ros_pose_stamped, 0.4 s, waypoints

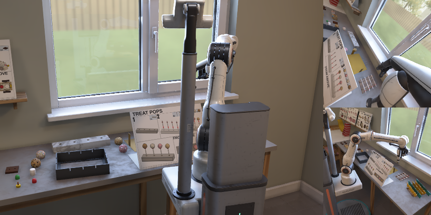R 593 -155 346, -1 -1 -100, 71 70 -1, 100, tips 21 12 176, 34 147 178, 8 121 178, -14 57 94, -30 55 85. Base. Camera -1197 548 832, 92 -24 -30, -25 -97 2
pose: {position: {x: 0.5935, y: -0.1547, z: 0.3459}, orientation: {x: -0.387, y: -0.922, z: 0.006, w: 0.002}}
gripper: {position: 0.1005}
thumb: {thumb_x: 0.0214, thumb_y: 0.0119, thumb_z: 0.1765}
index: {index_x: 0.0339, index_y: 0.1468, index_z: 0.1777}
middle: {middle_x: 0.0084, middle_y: 0.1206, middle_z: 0.1777}
ring: {ring_x: -0.0138, ring_y: 0.0571, ring_z: 0.0939}
little: {little_x: -0.0304, little_y: 0.0552, little_z: 0.0847}
base: {forward: 0.0000, left: 0.0000, turn_left: 0.000}

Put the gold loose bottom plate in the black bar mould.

pose: {position: {x: 0.6288, y: -0.0735, z: 0.3471}, orientation: {x: -0.285, y: -0.958, z: 0.002, w: 0.002}}
gripper: {position: 0.0922}
thumb: {thumb_x: 0.0214, thumb_y: 0.0172, thumb_z: 0.1765}
index: {index_x: 0.0340, index_y: 0.1468, index_z: 0.1776}
middle: {middle_x: 0.0086, middle_y: 0.1141, middle_z: 0.1777}
ring: {ring_x: -0.0147, ring_y: 0.0567, ring_z: 0.0936}
little: {little_x: -0.0301, little_y: 0.0552, little_z: 0.0849}
